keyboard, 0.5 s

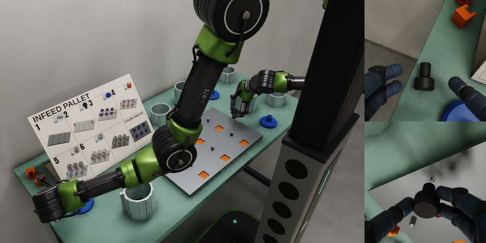R 232 780 1054, -27 96 9, 36 19 -91, 24, tips 0 -21 145, 12 21 147, -12 20 146. L -428 806 586, -56 78 29, 47 0 88, 56, tips 0 37 146, 12 -35 147, -12 -35 147. Base. Camera 864, 0 62 78, 100 0 0

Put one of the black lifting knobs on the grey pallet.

R> s1 x15
